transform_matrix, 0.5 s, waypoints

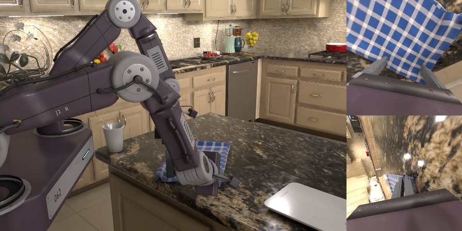R 513 186 27, 32 80 -50, -13 -49 -86, 6. L 365 290 17, 0 0 -100, 6 -100 0, 105. Camera 410 -694 480, -3 96 -28, 100 2 -3
right matrix: 0.938 -0.126 0.322 0.513 -0.342 -0.488 0.803 0.186 0.056 -0.864 -0.501 0.027; gripper: 0.006
left matrix: 0.998 0.057 -0.002 0.365 0.057 -0.998 -0.001 0.290 -0.002 0.001 -1.000 0.017; gripper: 0.105

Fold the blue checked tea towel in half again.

right matrix: 0.938 -0.128 0.323 0.551 -0.343 -0.489 0.802 0.172 0.055 -0.863 -0.503 0.029; gripper: 0.010
left matrix: 0.998 0.056 -0.002 0.364 0.056 -0.998 -0.001 0.290 -0.002 0.001 -1.000 0.015
